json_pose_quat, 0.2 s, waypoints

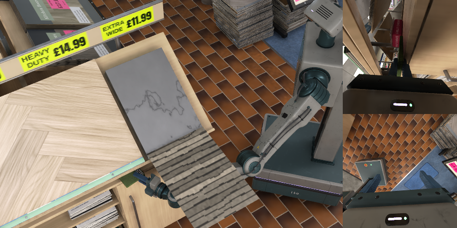R 353 -529 1022, 0 0 -100, 0 -100 0, 110. L 761 698 755, 95 -31 0, 0 0 -100, 11. Camera 265 1579 2372, 21 -60 -77, -96 -27 -5
{"right": {"position": [0.353, -0.529, 1.022], "rotation": [0.000, 1.000, 0.000, -0.001], "gripper": 0.110}, "left": {"position": [0.761, 0.698, 0.755], "rotation": [0.417, -0.414, 0.572, -0.572], "gripper": 0.011}}

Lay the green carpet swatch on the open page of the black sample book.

{"right": {"position": [0.352, -0.529, 1.022]}, "left": {"position": [0.743, 0.699, 0.760], "rotation": [0.407, -0.405, 0.579, -0.579], "gripper": 0.009}}
